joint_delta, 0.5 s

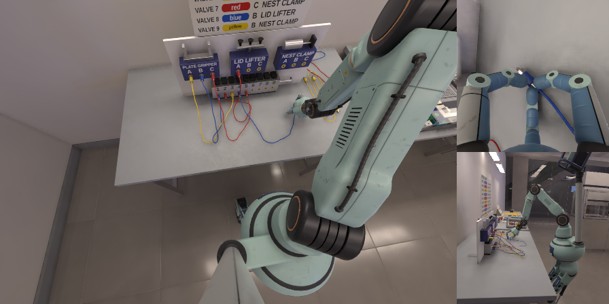R joints 28 36 124 154 26 15, 476 -226 7, 59 -15 -79, -77 20 -61, 10, tips 0 -17 133, 10 4 133, -10 5 133. Torso joints 285. Base. Head -9 68. Camera 27 201 661, 37 -6 -93, -16 -99 0

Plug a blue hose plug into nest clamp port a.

R501504498501502498490t500505498i494497496m505498496
